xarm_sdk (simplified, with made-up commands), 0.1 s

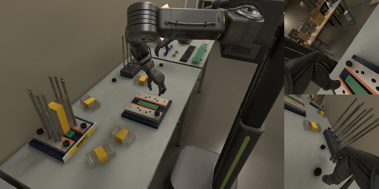R 497 -310 88, 0 0 -100, 78 63 0, 45, tips 13 11 105, 17 69 105, 3 69 105, -11 69 102, -23 71 91. L 352 186 148, 0 -12 -99, 98 -22 3, 42, tips 13 -12 104, 20 -67 106, 5 -67 105, -9 -33 56, -18 -33 50. Base. Camera 103 882 691, 33 -72 -61, -91 -42 1
right.set_servo_cartesian([496.7, -310.1, 87.5, 179.8, 0.0, 129.1])
right.set_gripper_position(479)
right.move_thumb(12.6, 10.7, 104.8)
right.move_index(17.4, 68.6, 105.4)
right.move_middle(3.3, 68.7, 105.2)
right.move_ring(-10.5, 69.3, 102.3)
right.move_little(-23.2, 70.8, 91.5)
left.set_servo_cartesian([351.5, 186.2, 147.9, 178.3, 6.5, 77.3])
left.set_gripper_position(442)
left.move_thumb(12.6, -12.1, 104.2)
left.move_index(20.0, -66.7, 105.7)
left.move_middle(5.1, -66.5, 104.7)
left.move_ring(-8.5, -33.4, 55.6)
left.move_little(-17.7, -32.7, 50.2)
base.move(0.0, 0.0, 0.0)

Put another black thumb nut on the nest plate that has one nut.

right.set_servo_cartesian([496.7, -310.0, 87.5, 179.8, 0.0, 129.2])
right.set_gripper_position(480)
right.move_thumb(12.8, 10.4, 104.8)
right.move_index(17.3, 68.9, 105.0)
right.move_middle(3.3, 68.3, 105.3)
right.move_ring(-10.6, 69.9, 102.3)
right.move_little(-23.2, 70.6, 91.5)
left.set_servo_cartesian([364.3, 104.5, 156.3, 179.6, 20.9, 100.7])
left.set_gripper_position(441)
left.move_thumb(12.5, -12.2, 104.2)
left.move_index(20.0, -66.8, 105.8)
left.move_middle(5.1, -66.4, 104.7)
left.move_ring(-8.6, -33.4, 55.5)
left.move_little(-17.4, -32.6, 50.3)
